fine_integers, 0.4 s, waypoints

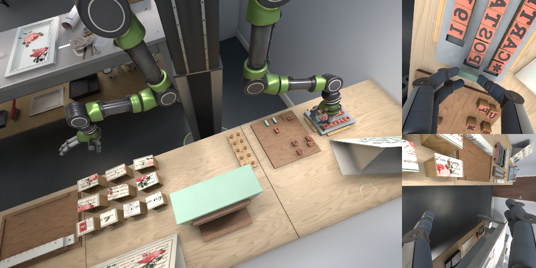R 218 -594 1083, 26 -72 -65, 22 -61 76, 126, tips 0 -75 146, 12 74 147, -12 74 147. L 186 597 913, -3 -1 -100, 89 45 -4, 25, tips 0 22 145, 12 -25 147, -12 -15 144. Base. Camera 611 -22 1799, -46 -2 -89, 15 98 -10
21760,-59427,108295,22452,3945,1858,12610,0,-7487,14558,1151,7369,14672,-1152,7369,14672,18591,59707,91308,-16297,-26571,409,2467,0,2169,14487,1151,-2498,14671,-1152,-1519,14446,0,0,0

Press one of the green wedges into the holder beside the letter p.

21755,-59447,108280,22453,4009,1871,12610,0,-7483,14560,1152,7360,14675,-1151,7360,14675,18623,59944,90744,-16292,-26563,326,980,0,1508,14299,1151,-1484,14414,-1152,-1581,14531,-1,5,0
